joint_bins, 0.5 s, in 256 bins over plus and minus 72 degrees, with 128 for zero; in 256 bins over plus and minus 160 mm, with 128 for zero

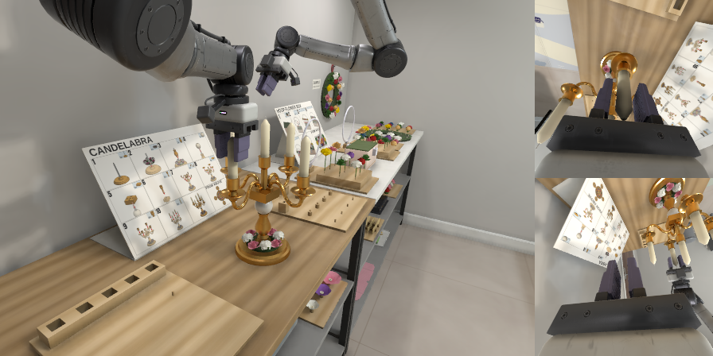R joints -38 23 12 140 52 -79 -49, 222 -255 390, 28 49 -82, -86 50 0, 15. L joints 33 41 -97 127 29 -84 -16, 202 132 291, 0 0 -100, 95 -32 0, 34. Torso joints 724. Base. Camera 0 749 473, 19 -92 -34, -98 -21 2

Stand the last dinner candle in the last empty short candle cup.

128 128 128 128 128 128 128 40 134 137 132 142 136 123 127 254 128 128 128 128
